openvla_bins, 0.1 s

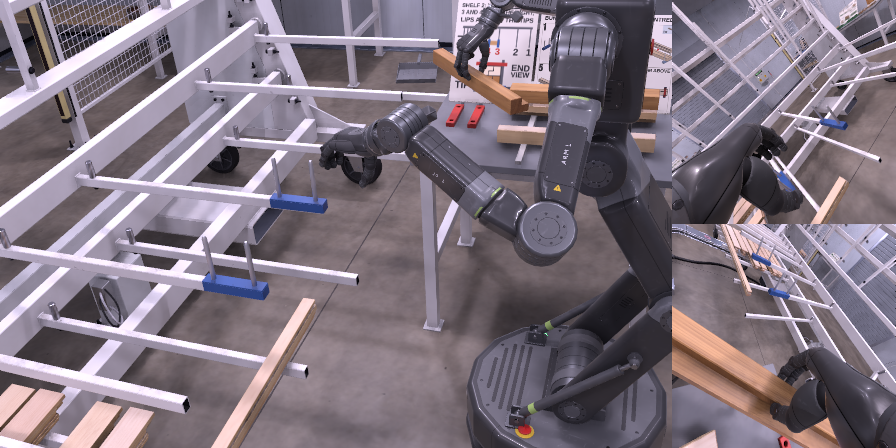R 397 -434 2132, 11 84 54, -93 28 -24, 28, tips 15 25 124, 24 67 126, 6 68 125, -10 42 56, -22 42 51. L 29 -107 1494, -15 67 72, 67 60 -43, 60, tips 15 -9 124, 21 -84 125, 4 -84 125, -12 -85 122, -27 -87 109. Base. Camera 1076, -10 -83 -54

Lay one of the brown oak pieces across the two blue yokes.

109 129 123 130 144 138 36 128 128 128 128 128 128 128 128 128 128 128 128 128 128 128 128 128 128 128 128 128 158 128 128 128 128 128 128 128 128 128 128 128 128 128 128 128 128 128 128
